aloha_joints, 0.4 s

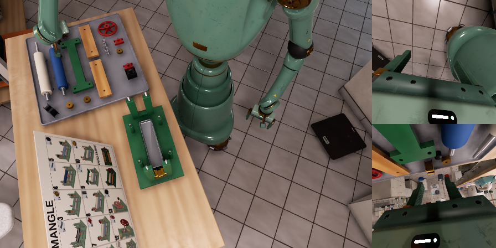R joints 89 70 -121 87 107 -122 16, 301 -605 943, -49 -59 -64, 77 -63 -1, 52. L joints -18 21 -19 55 30 -33 14, 74 343 521, 1 0 -100, 0 -100 0, 110. Torso joints 398. Base. Camera 774 262 1765, -37 -19 -91, -47 89 1
[-0.321, 0.359, -0.325, 0.965, 0.530, -0.567, 0.248, 1.00, 1.546, 1.219, -2.114, 1.525, 1.869, -2.121, 0.273, 0.47, 0.398, 0.000, 0.000, 0.000]

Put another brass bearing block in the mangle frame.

[-0.322, 0.359, -0.324, 0.966, 0.529, -0.567, 0.248, 1.00, 1.546, 1.220, -2.114, 1.526, 1.869, -2.122, 0.274, 0.47, 0.398, -0.011, -0.012, -0.021]
